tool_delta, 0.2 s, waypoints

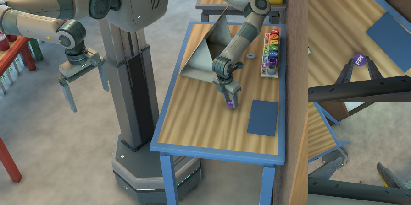R -323 898 1039, 0 100 0, -74 0 -68, 128. L 218 1324 1409, 19 97 14, 62 0 -79, 44. Base. Camera 1356, -8 67 74, 99 11 0

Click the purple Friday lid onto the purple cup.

R500499500500500500500 L560490496500500500490 B500500500
